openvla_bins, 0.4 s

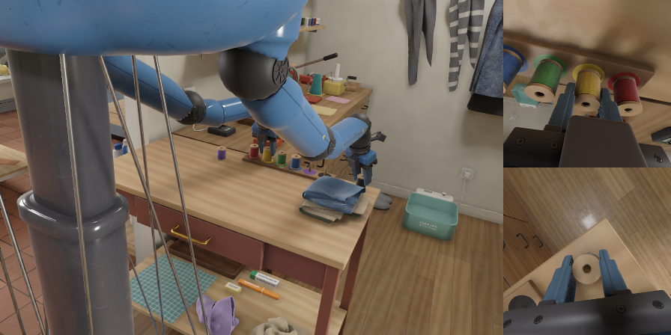R 385 38 1322, 24 77 59, 59 37 -72, 34. L 62 -65 1458, 10 71 70, -90 -23 36, 34. Base. Camera 1419, 7 -91 -42

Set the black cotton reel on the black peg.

129 112 120 128 128 128 77 128 128 128 128 128 128 133 128 128 128
